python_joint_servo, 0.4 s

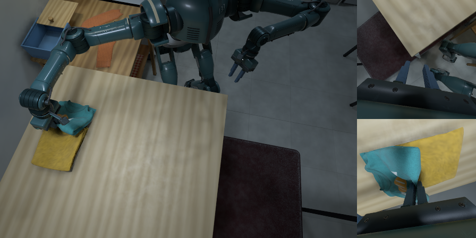R joints 97 99 -85 70 -108 94 -87, 266 -752 117, -1 -25 -97, 82 -55 14, 6. L joints 98 48 -90 137 -95 70 9, 338 77 106, 22 -33 -92, -97 -16 -17, 34. Torso joints 259. Base. Camera 679 -392 884, -29 16 -94, 39 92 4
right.servo_j([1.700, 1.728, -1.481, 1.225, -1.889, 1.646, -1.512])
right.gripper.move(0.006)
left.servo_j([1.714, 0.837, -1.579, 2.397, -1.662, 1.227, 0.158])
left.gripper.move(0.034)
torso.move(0.259)
base.move(0.000, 0.000, 0.000)

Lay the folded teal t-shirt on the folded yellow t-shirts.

right.servo_j([1.691, 1.679, -1.477, 1.153, -1.897, 1.613, -1.529])
right.gripper.move(0.001)
